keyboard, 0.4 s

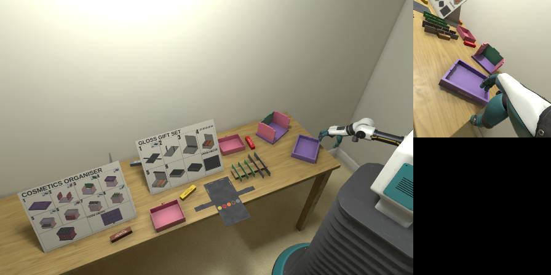R 674 1116 1101, -15 99 7, -83 -16 53, 68, tips 15 7 124, 24 90 125, 6 90 125, -10 40 66, -22 39 60. Base. Camera 1981, -1 69 72, 100 2 0

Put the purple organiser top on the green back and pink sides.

> a40 f10 s5 i5 q5 j7 x36 thumb 0 14 0 index 0 -17 0 middle 0 -15 0
